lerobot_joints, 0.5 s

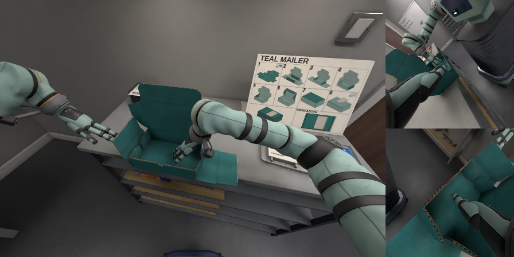R joints 82 36 -55 106 109 -107 42, 453 -10 864, -9 -34 -94, 26 90 -35, 25, tips 47 87 62, 23 121 81, 4 129 86. L joints 58 81 -26 95 156 -113 -29, 479 328 945, 0 6 -100, 11 99 6, 24, tips 46 -88 62, 22 -121 81, 4 -128 86. Torso joints 156. Base. Head 0 31. Camera 208 2 1270, 70 0 -71, 0 -100 0
{"right_j1.pos": 81.5, "right_j2.pos": 35.7, "right_j3.pos": -54.8, "right_j4.pos": 106.1, "right_j5.pos": 109.3, "right_j6.pos": -107.5, "right_j7.pos": 42.2, "right_grip.pos": 31, "right_thumb_x.pos": 47.1, "right_thumb_y.pos": 87.3, "right_thumb_z.pos": 62.3, "right_index_x.pos": 22.6, "right_index_y.pos": 121.0, "right_index_z.pos": 81.2, "right_middle_x.pos": 3.6, "right_middle_y.pos": 128.6, "right_middle_z.pos": 85.6, "left_j1.pos": 58.0, "left_j2.pos": 80.7, "left_j3.pos": -26.5, "left_j4.pos": 94.7, "left_j5.pos": 156.1, "left_j6.pos": -112.6, "left_j7.pos": -28.5, "left_grip.pos": 30, "left_thumb_x.pos": 46.1, "left_thumb_y.pos": -87.6, "left_thumb_z.pos": 62.3, "left_index_x.pos": 22.2, "left_index_y.pos": -120.6, "left_index_z.pos": 81.0, "left_middle_x.pos": 3.7, "left_middle_y.pos": -128.4, "left_middle_z.pos": 85.6, "t1.pos": 156.3, "forward.pos": 0.0, "left.pos": 0.0, "turn_left.pos": 0.0, "pan.pos": -0.1, "tilt.pos": 31.4}

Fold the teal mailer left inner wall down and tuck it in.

{"right_j1.pos": 82.8, "right_j2.pos": 34.9, "right_j3.pos": -56.9, "right_j4.pos": 104.2, "right_j5.pos": 111.2, "right_j6.pos": -109.2, "right_j7.pos": 43.0, "right_grip.pos": 13, "right_thumb_x.pos": 46.6, "right_thumb_y.pos": 87.4, "right_thumb_z.pos": 62.2, "right_index_x.pos": 22.7, "right_index_y.pos": 120.4, "right_index_z.pos": 80.8, "right_middle_x.pos": 4.7, "right_middle_y.pos": 114.6, "right_middle_z.pos": 98.7, "left_j1.pos": 65.1, "left_j2.pos": 76.7, "left_j3.pos": -30.5, "left_j4.pos": 97.1, "left_j5.pos": 153.2, "left_j6.pos": -113.1, "left_j7.pos": -21.7, "left_grip.pos": 32, "left_thumb_x.pos": 46.5, "left_thumb_y.pos": -87.8, "left_thumb_z.pos": 62.4, "left_index_x.pos": 23.0, "left_index_y.pos": -121.0, "left_index_z.pos": 81.0, "left_middle_x.pos": 3.0, "left_middle_y.pos": -131.3, "left_middle_z.pos": 83.0, "t1.pos": 155.7, "forward.pos": -0.2, "left.pos": 0.0, "turn_left.pos": 0.0, "pan.pos": -0.2, "tilt.pos": 31.4}
